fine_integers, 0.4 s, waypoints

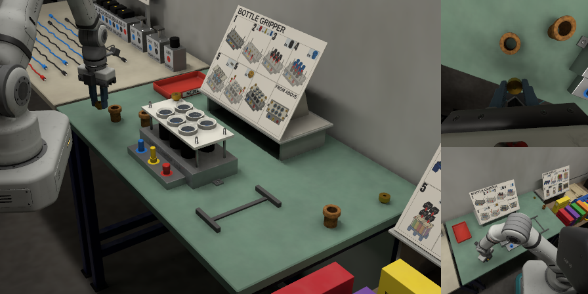R 209 474 915, 0 0 -100, 84 -55 0, 28. Base. Camera 451 -1243 1731, 7 86 -50, 100 -8 1
20880,47401,91502,-27636,-14888,58,2840,0,0,0

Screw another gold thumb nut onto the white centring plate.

24975,44833,95516,-20058,-24216,0,0,-28,0,-1
